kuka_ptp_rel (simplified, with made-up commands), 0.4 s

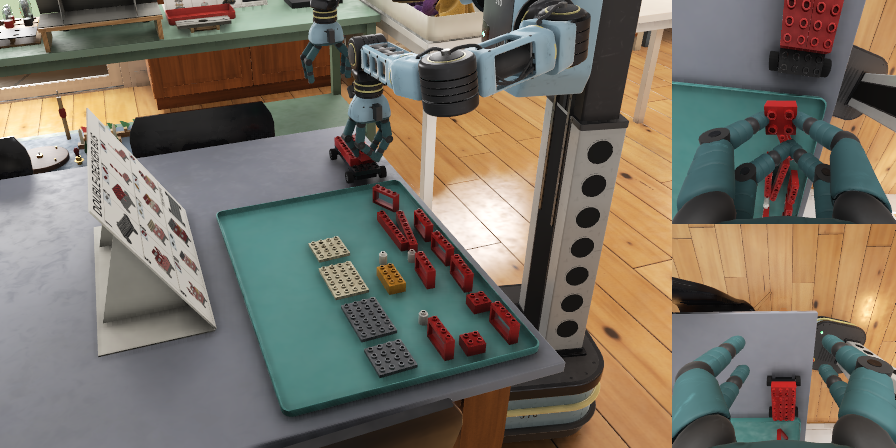R joints 65 61 -60 107 -99 101 30, 459 -282 920, 0 0 -100, -98 -21 0, 80, tips 19 -48 131, 19 48 131, -19 48 131, -19 -48 131. L joints 86 37 -95 114 -96 84 -84, 400 87 867, -1 -1 -100, -95 -31 1, 19, tips 19 14 131, 19 -21 131, -19 2 128, -19 7 133. Torso joints 653. Base. Camera 574 1417 1510, -6 -85 -52, -100 9 -3

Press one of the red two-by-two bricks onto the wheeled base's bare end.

R: PTP_REL {A1 0.01, A2 -0.01, A3 0.00, A4 0.07, A5 -0.01, A6 0.02, A7 0.07}
R: GRIP(80.1)
L: PTP_REL {A1 -2.75, A2 -8.22, A3 -2.17, A4 -6.84, A5 -2.84, A6 -2.58, A7 -1.41}
L: GRIP(3.5)
